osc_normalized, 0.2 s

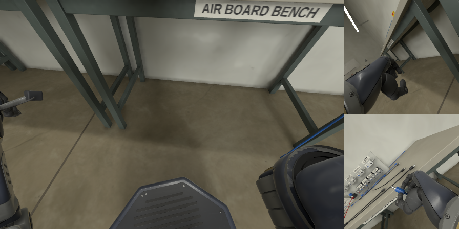R 294 -563 885, 79 58 -18, 59 -81 1, 3, tips 19 33 107, 19 57 107, 6 45 62, -10 44 55, -22 42 50. L 480 414 595, 47 32 -82, -67 -47 -57, 9, tips 18 -30 106, 18 -64 108, 7 -43 75, -10 -40 66, -22 -39 60. Base. Head -12 52. Camera 105 -16 903, 60 -13 -79, -21 -98 0

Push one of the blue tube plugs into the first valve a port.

[-0.003, 0.002, 0.001, 0.000, 0.000, 0.000, 1.00, 0.000, 0.000, 0.000, 0.000, 0.000, 0.000, 0.000, 0.000, 0.000, 0.000, 0.000, 0.000, 0.000, 0.000, 0.000, 0.000, 0.000, 0.000, 0.000, 0.000, 0.000, 0.81, 0.000, 0.000, 0.000, 0.000, 0.000, 0.000, 0.000, 0.000, 0.000, 0.000, 0.000, 0.000, 0.000, 0.000, 0.000, 0.000, 0.000, 0.000, 0.000, 0.000]
